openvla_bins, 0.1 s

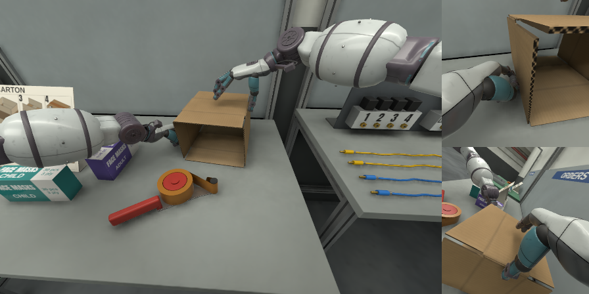R 51 -174 656, -27 72 64, -94 -34 -2, 119, tips 22 -10 152, 30 130 154, 6 130 154. L -154 7 748, 54 68 51, -8 64 -77, 0, tips 45 -96 118, 40 -136 150, 8 -50 81. Base. Head 0 38. Camera 466, 0 -79 -62

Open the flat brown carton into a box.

127 129 128 128 129 126 253 128 128 128 128 128 128 128 128 128 130 129 128 130 131 128 0 128 128 128 128 128 128 128 128 128 128 128 128 128 128
